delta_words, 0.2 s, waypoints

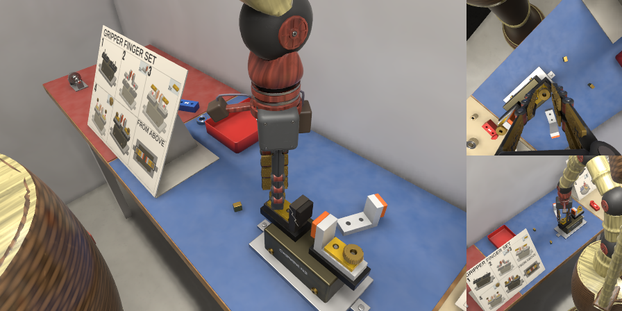R 36 410 374, 0 100 0, 0 0 100, 35. Camera 554, -6 66 75, 100 9 0

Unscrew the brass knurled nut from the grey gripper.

R left 1 cw 30
